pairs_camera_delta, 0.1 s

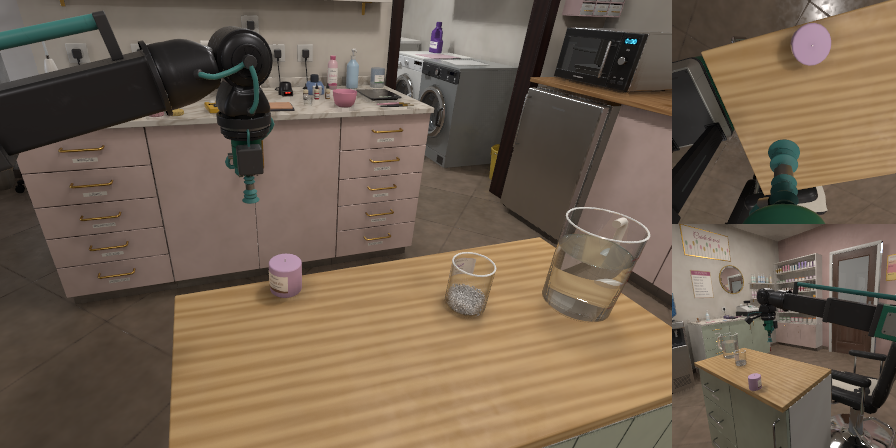R -124 -35 587, -3 88 48, 95 -12 28, 40. Camera 474, 3 -88 -48

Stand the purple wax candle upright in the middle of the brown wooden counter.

position x=+15 y=+20 z=+49 rotation rx=+0.2 ry=+0.1 rz=+0.0
